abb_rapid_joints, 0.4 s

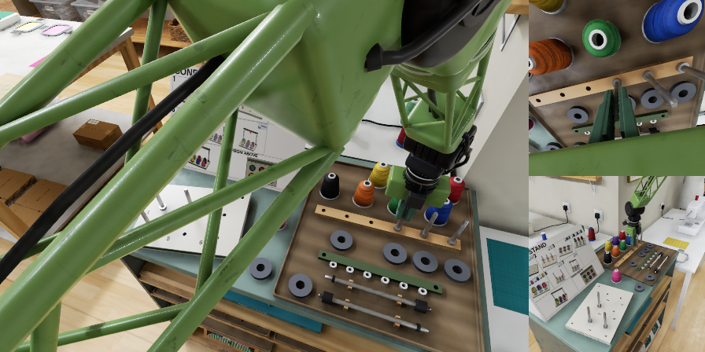R joints 14 63 81 0 36 -26, 975 -221 63, -1 0 -100, 21 -98 0, 9. Torso joints 855. Camera 462 -209 683, 55 40 -73, 54 -84 -6
MoveAbsJ [13.6,62.8,81.1,0.2,36.5,-25.6], vmax, fine, tool0;
g_MoveTo 8.7;
Set_torso [855.0];

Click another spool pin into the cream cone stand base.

MoveAbsJ [13.6,62.6,81.2,0.1,36.6,-25.6], vmax, fine, tool0;
g_MoveTo 0.0;
